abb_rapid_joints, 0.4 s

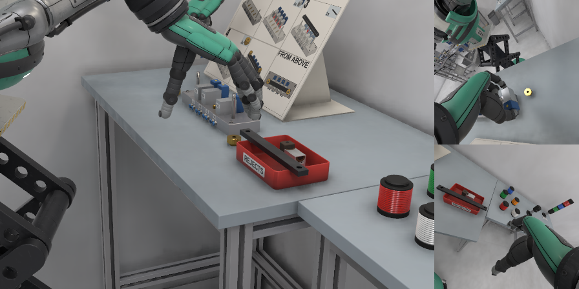R joints 86 73 -66 142 -115 80 -121, 410 -170 187, 0 0 -100, 99 17 0, 96, tips 15 -12 123, 21 106 124, 4 106 125, -13 107 122, -28 104 102. L joints 117 79 -114 78 119 -112 -136, 373 488 122, 0 0 -100, 73 68 0, 34, tips 15 -13 124, 16 -78 125, 6 -45 63, -10 -42 56, -22 -42 51. Torso joints 218. Camera 410 -1021 466, 1 93 -36, 100 -1 2
T_ROB_R: MoveAbsJ [85.9,73.2,-65.9,142.1,-114.7,80.3,-121.1], vmax, fine, tool0;
T_ROB_R: g_MoveTo 96.0;
T_ROB_R: Set_thumb [14.9,-12.0,123.1];
T_ROB_R: Set_index [21.1,105.6,124.2];
T_ROB_R: Set_middle [3.9,106.3,125.3];
T_ROB_R: Set_ring [-12.5,106.7,121.6];
T_ROB_R: Set_little [-28.2,104.4,102.2];
T_ROB_L: MoveAbsJ [116.6,79.3,-113.9,77.6,119.4,-112.3,-135.7], vmax, fine, tool0;
T_ROB_L: g_MoveTo 33.9;
T_ROB_L: Set_thumb [15.1,-12.7,124.4];
T_ROB_L: Set_index [16.2,-78.4,125.5];
T_ROB_L: Set_middle [6.2,-44.8,62.8];
T_ROB_L: Set_ring [-10.4,-42.0,56.3];
T_ROB_L: Set_little [-22.1,-41.6,50.9];
Set_torso [218.2];

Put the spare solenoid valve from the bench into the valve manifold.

T_ROB_R: MoveAbsJ [85.8,73.3,-66.0,142.1,-114.8,80.2,-121.1], vmax, fine, tool0;
T_ROB_L: MoveAbsJ [116.7,71.6,-115.7,83.8,123.2,-108.1,-132.6], vmax, fine, tool0;
T_ROB_L: g_MoveTo 18.4;
T_ROB_L: Set_thumb [17.2,-40.4,119.2];
T_ROB_L: Set_index [18.4,-51.7,119.4];
T_ROB_L: Set_middle [6.2,-44.3,63.4];
T_ROB_L: Set_ring [-10.4,-43.0,55.3];
T_ROB_L: Set_little [-21.6,-41.7,51.1];
